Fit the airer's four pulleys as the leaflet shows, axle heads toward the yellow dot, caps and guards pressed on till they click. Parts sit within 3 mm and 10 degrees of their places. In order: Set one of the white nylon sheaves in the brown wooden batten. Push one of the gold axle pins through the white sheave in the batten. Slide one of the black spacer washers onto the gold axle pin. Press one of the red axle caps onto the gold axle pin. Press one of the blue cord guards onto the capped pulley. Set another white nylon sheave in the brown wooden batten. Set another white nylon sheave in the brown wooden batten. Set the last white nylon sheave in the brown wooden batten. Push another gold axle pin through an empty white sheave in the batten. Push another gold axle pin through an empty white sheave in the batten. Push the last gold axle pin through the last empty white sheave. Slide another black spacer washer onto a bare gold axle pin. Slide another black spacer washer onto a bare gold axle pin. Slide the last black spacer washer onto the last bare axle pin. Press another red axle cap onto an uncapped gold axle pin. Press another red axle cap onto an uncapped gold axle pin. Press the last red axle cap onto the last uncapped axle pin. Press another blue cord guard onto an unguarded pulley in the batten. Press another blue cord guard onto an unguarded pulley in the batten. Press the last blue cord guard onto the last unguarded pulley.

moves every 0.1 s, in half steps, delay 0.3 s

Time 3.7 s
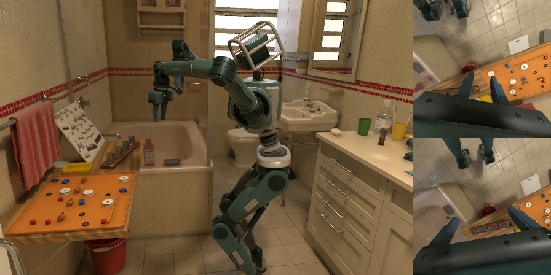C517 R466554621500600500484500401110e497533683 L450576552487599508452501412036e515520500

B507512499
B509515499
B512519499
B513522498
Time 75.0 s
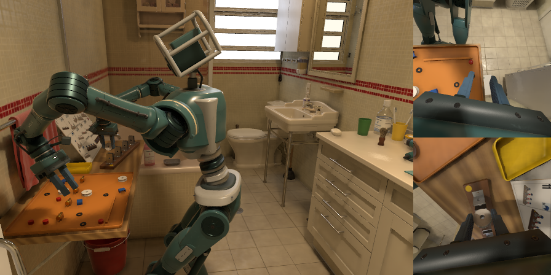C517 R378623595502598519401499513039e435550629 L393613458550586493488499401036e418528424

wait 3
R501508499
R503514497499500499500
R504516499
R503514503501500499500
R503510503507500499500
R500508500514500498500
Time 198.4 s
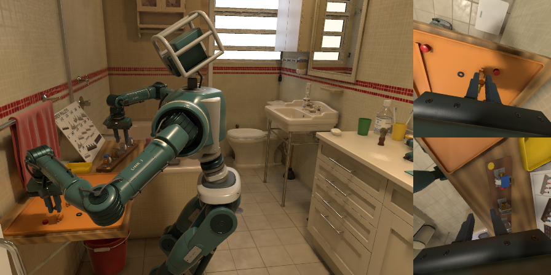C517 R397615593503598520401500514036e438559643 L374632467496597523402501481015e437597412

L486462545500484500500
L491478526500490500500e479482513
L497492511e492484500
hold
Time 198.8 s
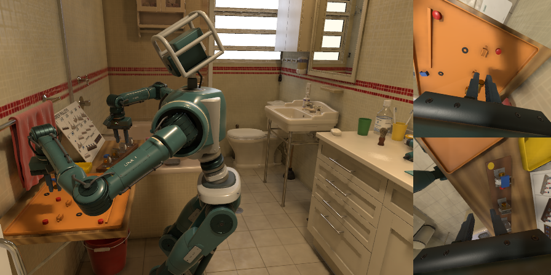C517 R397615593503598520401500514036e438559643 L370619479493597523406501466015e428595420

L500500500
hold
B500500499
B501498493
B503495483
B505491470
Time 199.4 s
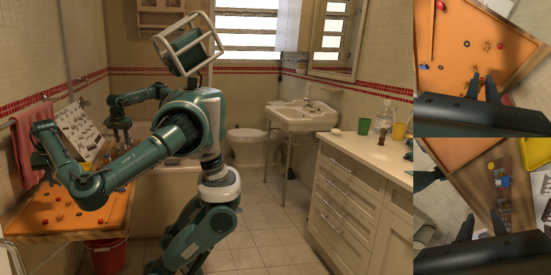C517 R397615593503598520401500514036e438559643 L369617481492597522407501463015e425592422

B507487458
B509483448
B510481439
B510479432
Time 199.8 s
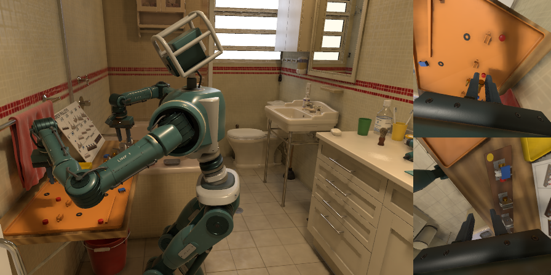C517 R399614599504598520402500519036e443559648 L366617489493597523405501468015e419592427

B511477426
B512476423
B512475421
R500500500 B512476422
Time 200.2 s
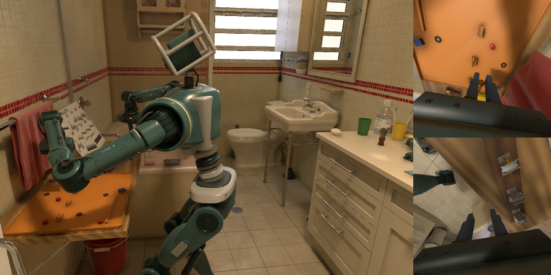C517 R410615623508598519407500536036e462559663 L359617521497597524401501485015e400592450

B511477426
B511478431
B510481438
B508484446
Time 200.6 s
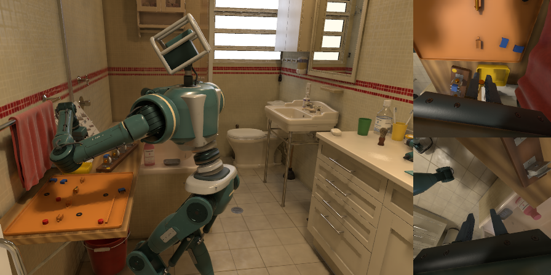C517 R431615651512598516417500556036e491559678 L357617563503597523400501508015e381592485

B507487456
B505490468
B503494481
B501498493
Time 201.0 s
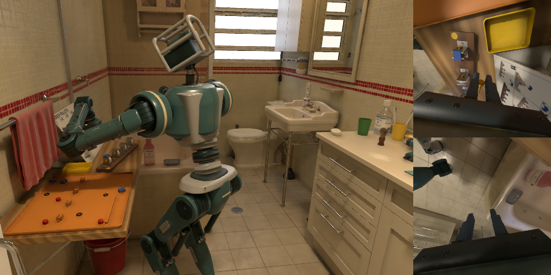C517 R452615669514598514429500571036e516559685 L364617597507597522404501527015e372592516

hold
hold
hold
hold
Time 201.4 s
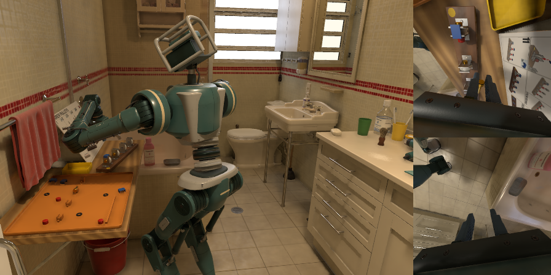C517 R461615675515598513434500575036e525559686 L367617608509597522406501533015e370592527

L504504510500496500500
L510508523500490500500
L517514543500482500500
L522522561500476500500
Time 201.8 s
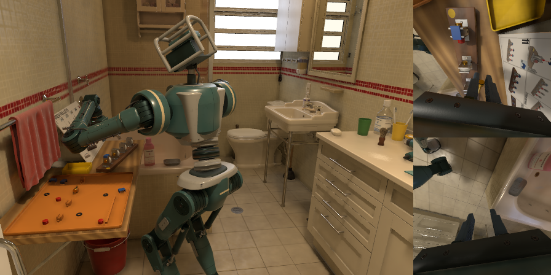C517 R461615675515598513434500575036e525559686 L367617608509597522406501533015e370592526

L524536562500476500500
L521544554501478501500
L511540533
L504530513500496500500
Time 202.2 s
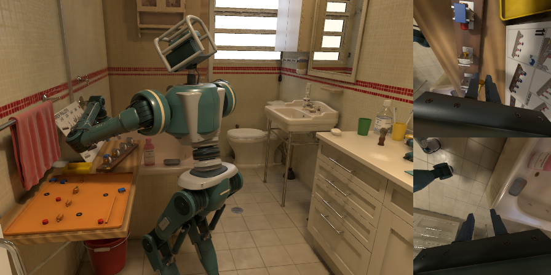C517 R461615675515598513434500575036e525559686 L370620616506597523402501521015e372594534

L500516503
hold
hold
hold
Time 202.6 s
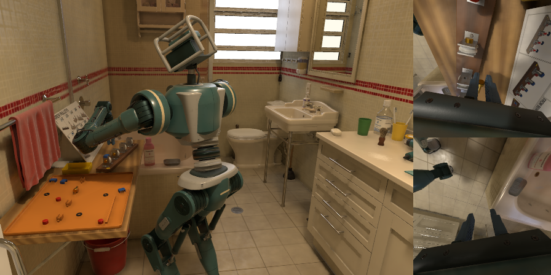C517 R461615675515598513434500575036e525559686 L373628624503597523401501511015e375598540

hold
hold
L499500499
hold
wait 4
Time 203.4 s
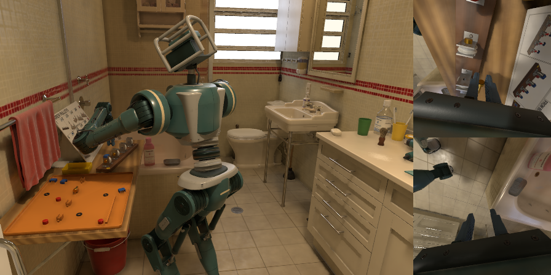C517 R461615675515598513434500575036e525559686 L373629624503597523401501511015e375598540

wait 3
L509502495
L519506491500498500500
L529514485
L536522484
L535526488
L529526493501498499500
L519522497
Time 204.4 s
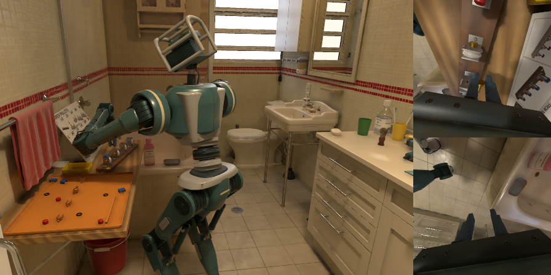C517 R461615675515598513434500575036e525559686 L376630622503597523401501510015e375600538

L510518499500500500500
L506510500
hold
L500500500
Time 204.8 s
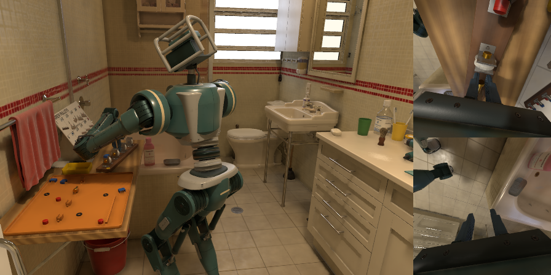C517 R461615675515598513434500575036e525559686 L382636620503597524400501509015e377603535

hold
L500500503
L502500511
L502502520
L501502516
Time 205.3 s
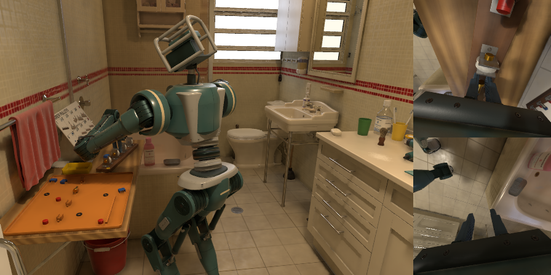C517 R461615675515598513434500575036e525559686 L383637620503597524400501510015e377604535

L500500506
hold
hold
L501500507
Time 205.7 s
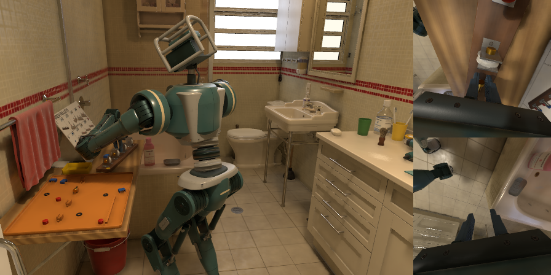C517 R461615675515598513434500575036e525559686 L383637623503597524400501510015e378604538

L501500516
L500500521
L502500523
L500500521
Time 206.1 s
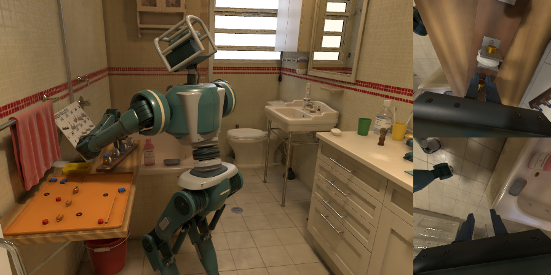C517 R461615675515598513434500575036e525559686 L383637624503597524400501510015e378604538

L502498520
hold
hold
L500500503
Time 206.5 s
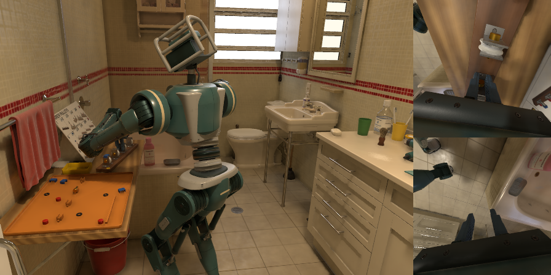C517 R461615675515598513434500575036e525559686 L384637629503597523401501510015e379603543

hold
L500500503500498500517
hold
hold
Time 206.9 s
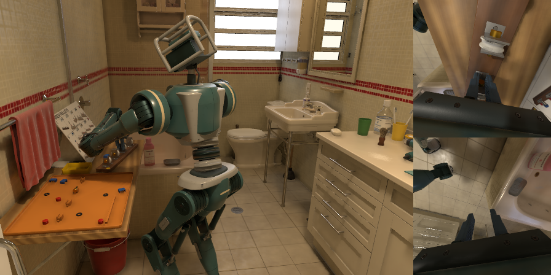C517 R461614674515598513434500575036e525559686 L384637629503597523401501510015e379603544

hold
L499498499
L499488496
L499470490500500500504
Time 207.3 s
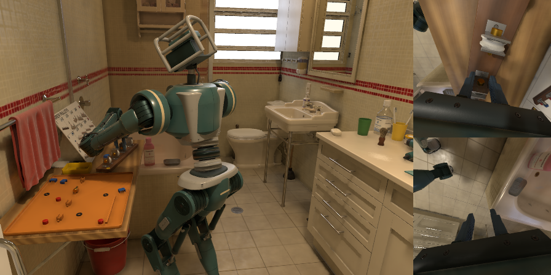C517 R461615675515598513434500575036e525559686 L384637630503597523400501509032e379603545

L498444486
L497428479
L493442450500498500500
L490470417500494500500e479490425
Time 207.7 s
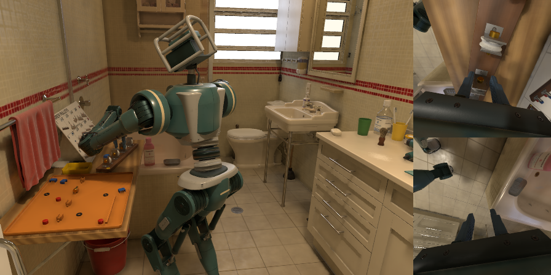C517 R461615675515598513434500575036e525559686 L384633628503597523400501509036e378602544

L487490399500494500500e474480397
L486498392500494500500e481476386
L487498390499492499500e492478383
L487496390499492499500
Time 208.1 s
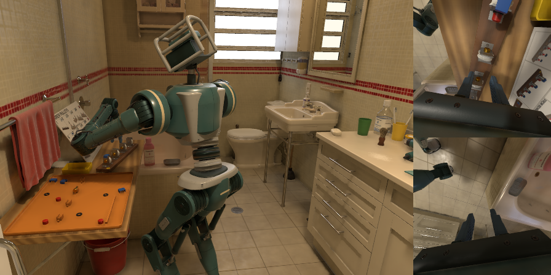C517 R461615675515598513434500575036e525559686 L382622616502597524400500506036e374598536

L485498390499494499500
L483502389499494499500
L483504391500494500500
L483506391500494500500
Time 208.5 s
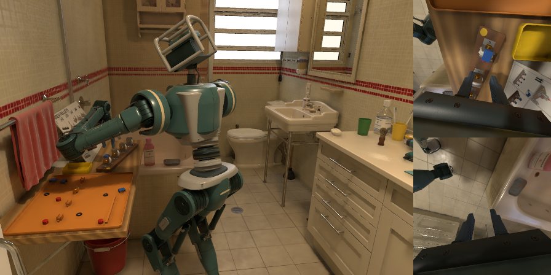C517 R461615675515598513434500575036e525558686 L379621592501597524400500501036e372593512

L485506390499492499500
L486504386499492499500
L485504387500494500500
L483506389500494500500e579342445
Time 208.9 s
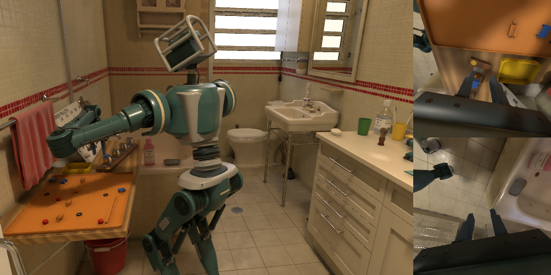C517 R461615675515598513434500575036e525559686 L375623569500597524400501497036e378581485

L482512393500492500500e577378466
L482518396500492500500
L482522396500494500500
L480526394500494500500
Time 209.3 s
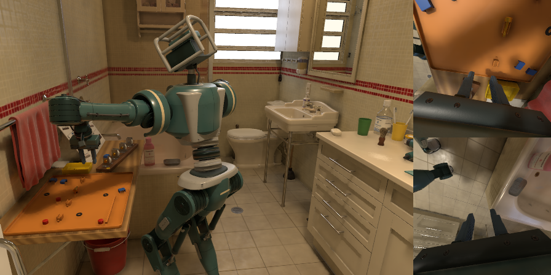C517 R461615675515598513434500575036e525559686 L372624545499597524400501491036e393549466

L484536407500494500500
L491548427499494501500
L496546463
L497536494
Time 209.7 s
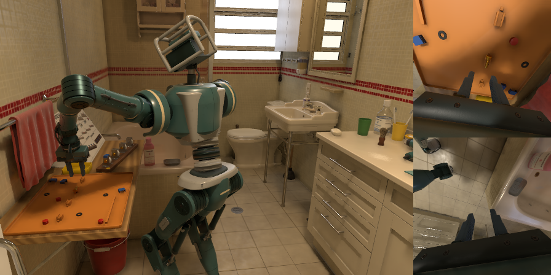C517 R461615675515598513434500575036e525559686 L368629523498597525401501486036e407533462

L497520505
hold
L500500500
hold
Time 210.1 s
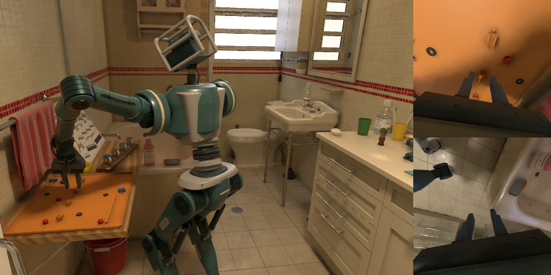C517 R461615675515598513434500575036e525558686 L367638517497597524401500484036e406534462

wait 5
L501508501
L503516503
L501522501
L500520500501498499500
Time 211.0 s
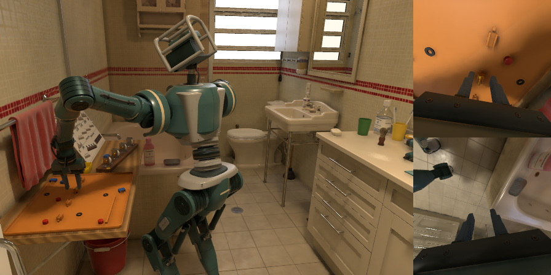C517 R461615675515598513434500575036e525558686 L367638517496597524401500484036e406534462

L500512500
L499504501500500500500
hold
hold
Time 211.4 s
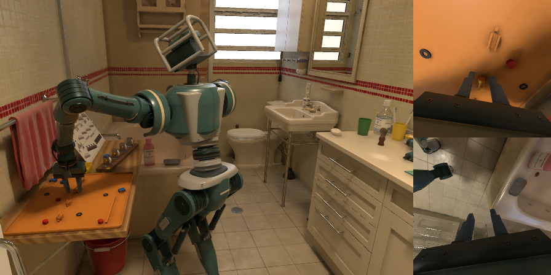C517 R461615675515598513434500575036e525558686 L367642517497597524401501484036e403537463

L500502500
L499506499500500500474
L499506499
hold
hold
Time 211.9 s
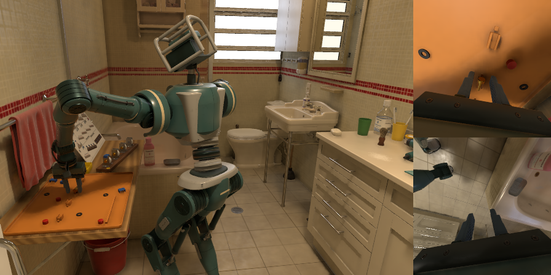C517 R461615675515598513434500575036e525558686 L367643517497597524401501484036e403537463

hold
hold
L500500500500500500494
hold
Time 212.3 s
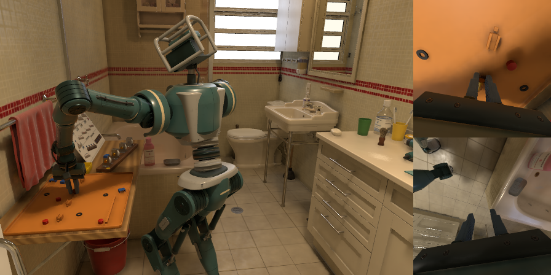C517 R461615675515598513434500575036e525558686 L367644517497597524401501484015e403538463

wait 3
L500484500
L501464501
L504444513
L505434530499502499500
L506444564499504499500
L506460597500506500500
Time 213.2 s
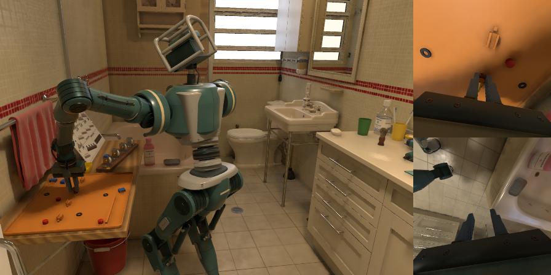C517 R460615675515598513434500575036e525558686 L367640517497597524401501484015e404536463

L504468609500506500500
L501470609500506500500
L504476606503506500500
L507484604503506500500
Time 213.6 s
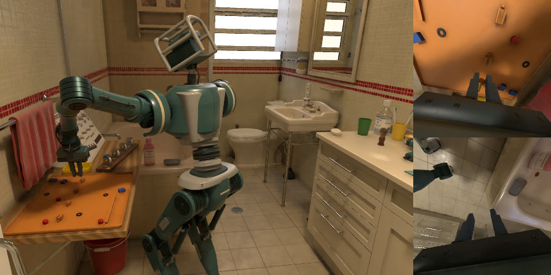C517 R461615675515598513434500575036e525558686 L368628530498597523401501487015e403536463

L507488607500506500500
L507492609500506500500e433666587
L506496608500506500500e445638606
L506498608500508500500e454602616
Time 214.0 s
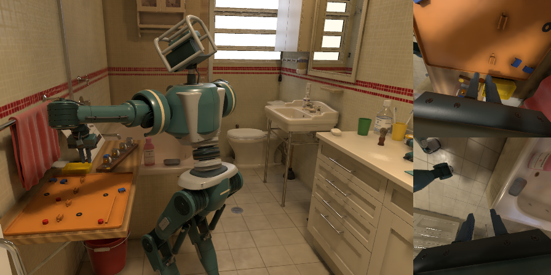C517 R461615675515598513434500575036e525558686 L369623553499597524400501491015e389556468

L508502608500508500500
L510504610501506501500
L508502611501506501500
L507496609501506501500
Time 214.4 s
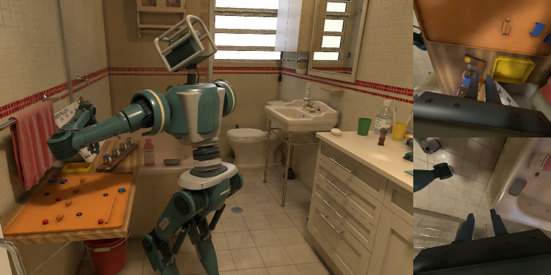C517 R461614675515598513434500575036e525558686 L370622576500597524400502496015e377586490

L507496609500508500500
L510498610500508500500
L510500610501506501500
L506500605503506500500
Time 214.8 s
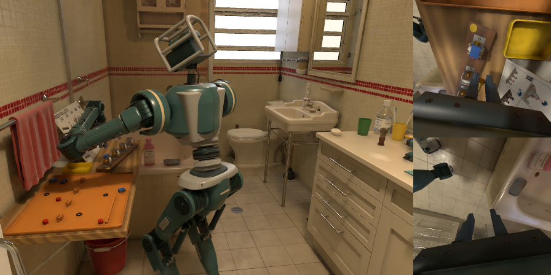C517 R461615675515598513434500575036e525558686 L372622599501597524400501500015e372595516

L504500609503506500500
L504502609503506500500
L506508605501506501500
L505518592501506501500
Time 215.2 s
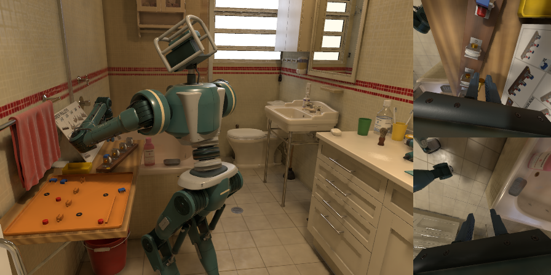C517 R461615675515598513434500575036e525558686 L374622623503597523400501506015e373595540

L502528560
L499534525
L498524507
L499510501
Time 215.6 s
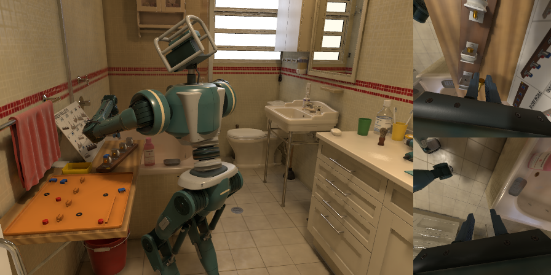C517 R461615675515598513434500575036e525558686 L375624645503597523401501510015e379591560

hold
hold
hold
hold
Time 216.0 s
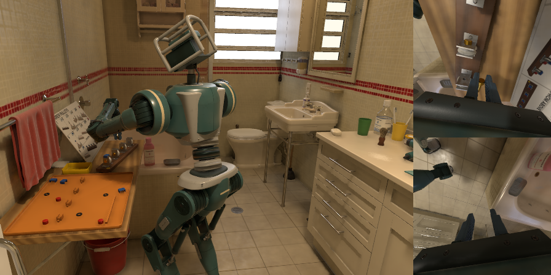C517 R460615675515598513434500575036e525558686 L375628648503597524401501511015e381592562

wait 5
L509504498
L520510495
L532518493
L537524491
L536528492
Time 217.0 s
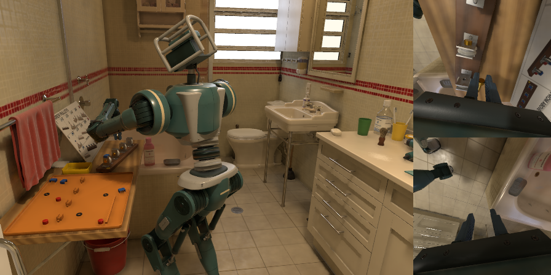C517 R461615675515598513434500575036e525558686 L376628648503597524401501510015e381593562

L529526496
L518522500
L510518502
L504510502
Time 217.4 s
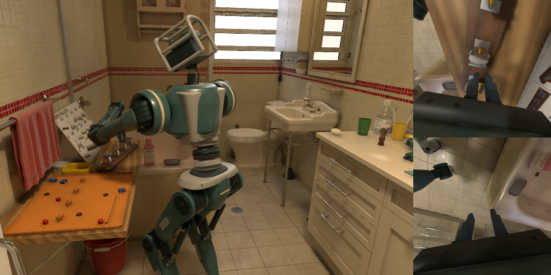C517 R461615675515598513434500575036e525558686 L383633646503597524401501510015e382597560

hold
L500500500500498500500
hold
hold
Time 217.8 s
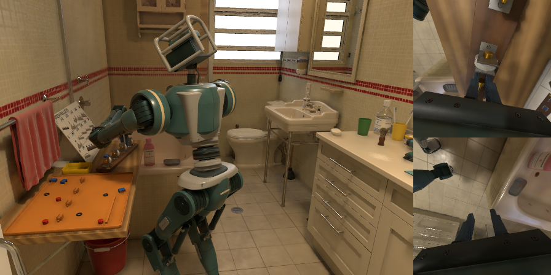C517 R461615675515598513434500575036e525558686 L385637646503597524401501510015e383599560

L502496509
L503494516
L501496513
hold
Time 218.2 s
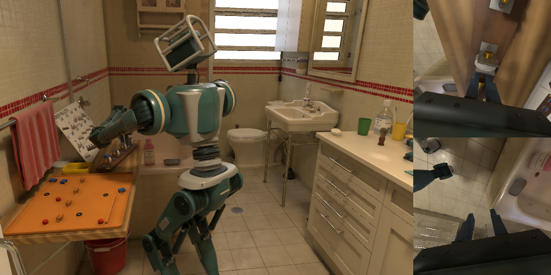C517 R461615675515598513434500575036e525558686 L386637646503597524400501510015e383599560

hold
L499498501
hold
L500498508
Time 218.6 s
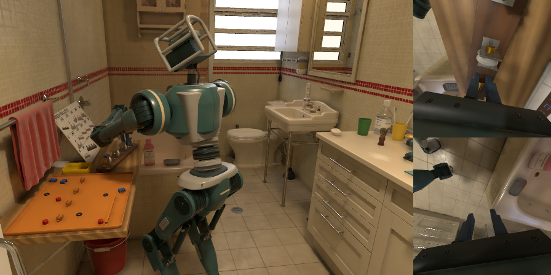C517 R461615675515598513434500575036e525558686 L386637648503597523401501510015e384598562

L501498516
L503498521
L503498524
L502498523
L503498519
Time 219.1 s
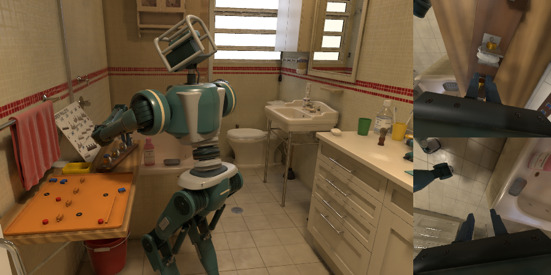C517 R461615675515598513434500575036e525558686 L386637650503597523400501510015e385598564

L502498511
hold
hold
hold
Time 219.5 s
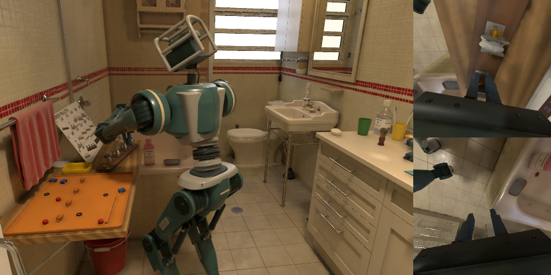C517 R461615675515598513434500575036e525558686 L387637655503597523400501510015e387596568

hold
L500498500500502500517
hold
L500500500500500500500
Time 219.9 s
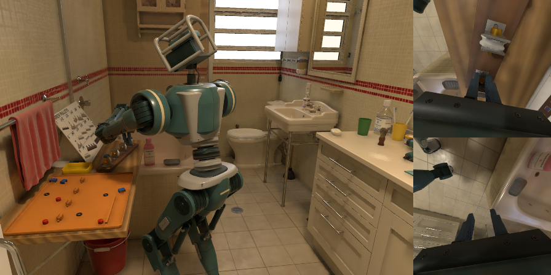C517 R460615675515598513434500575036e525558686 L387637655503597523400501510015e387596568

hold
L500494497
L496484493
L495462488
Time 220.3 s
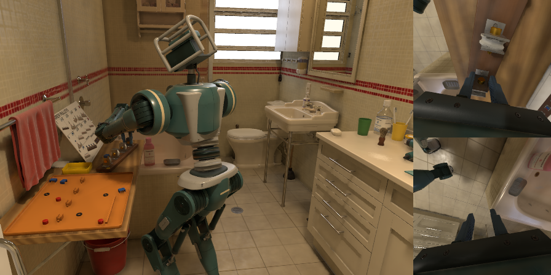C517 R461615675515598513434500575036e525558686 L387636655503597523401501510032e387596568

L498434489
L500422473504504499468
L496428445509512498500e459490448
L491442422511516498500e453500421
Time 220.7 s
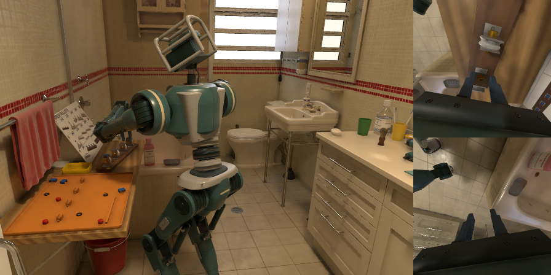C517 R460615675515598513434500575036e525558686 L386630653503597524401501510032e386595567

L489450413513518496500
L492454410513520496500
L491456409513522494500
L492458408513522494500
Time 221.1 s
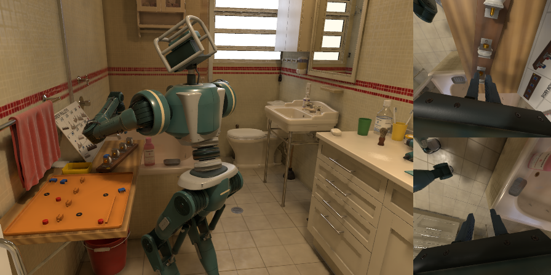C517 R460614675515598513434500575036e525559686 L385616641506595530402500518009e379592558

L495458405513520494500
L495456405513520494500
L491454406513520494500
L488454406512520492500
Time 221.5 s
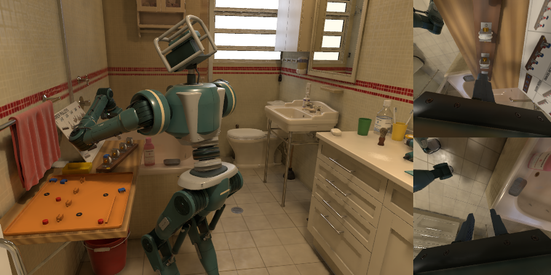C517 R461615675515598513434500575036e525558686 L384606621514591538406501533000e372594538

L491456406512520492500
L492458408513520491500
L493458412513520491500
L493464426509518492500
